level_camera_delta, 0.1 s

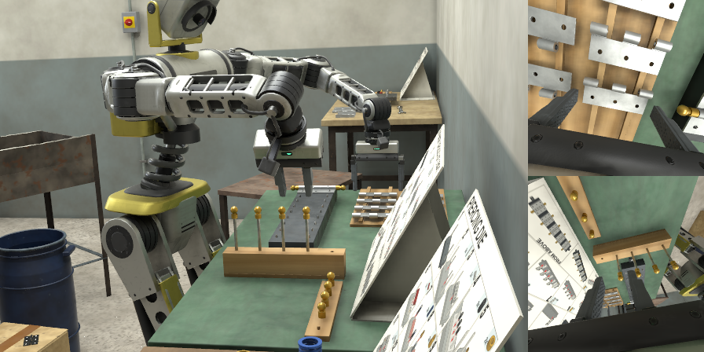R 41 305 1256, 10 85 52, -98 0 19, 36. L 283 470 1914, 0 100 0, -98 0 20, 110. Base. Camera 511, -1 22 98, 100 5 0

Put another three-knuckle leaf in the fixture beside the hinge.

R500500500500500500498 L500509500500500500500 B500500500
